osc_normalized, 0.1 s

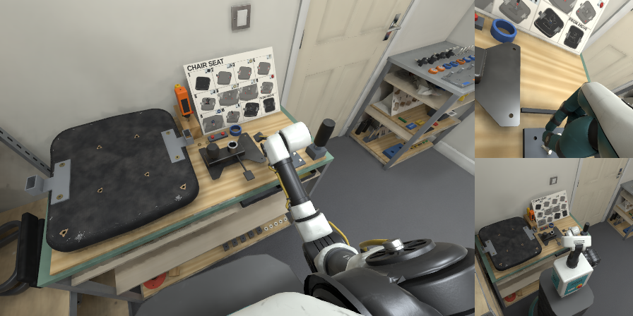R 493 -351 81, 0 -1 -100, 91 -41 1, 0, tips 16 39 124, 17 52 125, 7 44 69, -10 41 61, -22 40 55. Base. Head -20 50. Camera 72 -30 677, 59 -22 -78, -34 -94 0

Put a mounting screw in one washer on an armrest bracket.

[0.000, 0.003, -0.044, 0.000, 0.000, 0.000, 0.99, 0.000, 0.000, 0.000, 0.000, 0.000, 0.000, 0.000, 0.000, 0.000, 0.000, 0.000, 0.000, 0.000, 0.000, 0.000, 0.000, 0.000, 0.000, 0.000, 0.000]
